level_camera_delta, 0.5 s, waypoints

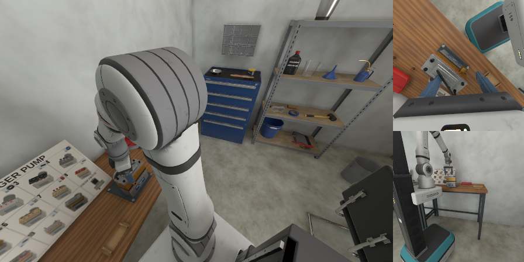R -293 518 327, -3 100 2, 46 3 -89, 84. Base. Head -51 40. Camera 1496, 0 65 76, 100 0 0

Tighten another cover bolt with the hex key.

R511502482497518497496 B500500500
